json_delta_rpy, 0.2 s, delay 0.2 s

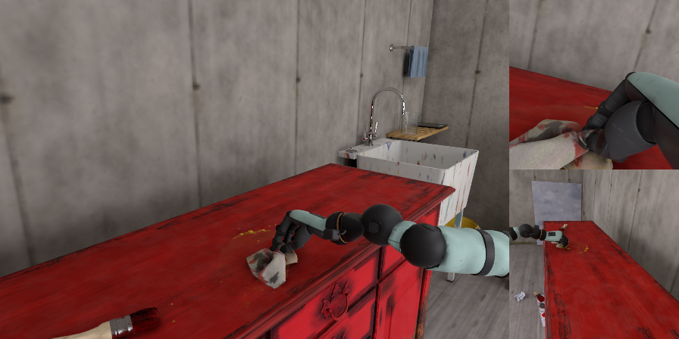R 572 330 968, 54 31 -79, 84 -24 48, 0, tips 13 40 125, 21 51 126, 5 53 127, -10 42 119, -28 48 109. Base. Camera 85 899 1360, 67 -69 -27, -72 -69 -1

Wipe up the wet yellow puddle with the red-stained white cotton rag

{"arm": {"position": {"x": 7.9, "y": -11.2, "z": -0.1}, "rotation": {"roll": 0.4, "pitch": -0.2, "yaw": -1.2}}}
